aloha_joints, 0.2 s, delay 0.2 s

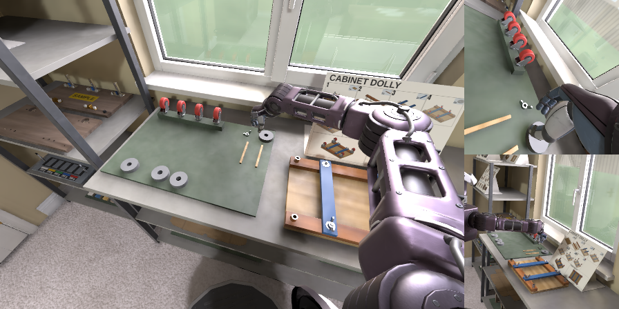R joints 84 48 -97 76 69 -46 35, 630 -256 91, -1 1 -100, 100 7 -1, 28, tips 13 19 105, 19 59 105, 5 59 105, -9 34 55, -18 33 50. Torso joints 580. Base. Head -15 49. Camera 127 -23 558, 63 -17 -75, -26 -97 0
[1.466, 0.836, -1.685, 1.332, 1.196, -0.805, 0.607, 0.34, 0.013, 0.019, 0.105, 0.019, 0.059, 0.105, 0.005, 0.059, 0.105, -0.009, 0.034, 0.055, -0.018, 0.033, 0.050, 0.580, 0.000, 0.000, 0.000, -0.261, 0.854]

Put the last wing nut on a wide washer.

[1.407, 0.611, -1.577, 0.889, 1.548, -0.761, -0.028, 0.34, 0.013, 0.019, 0.105, 0.019, 0.059, 0.105, 0.005, 0.059, 0.105, -0.009, 0.034, 0.055, -0.018, 0.033, 0.050, 0.580, 0.000, 0.000, 0.000, -0.259, 0.854]
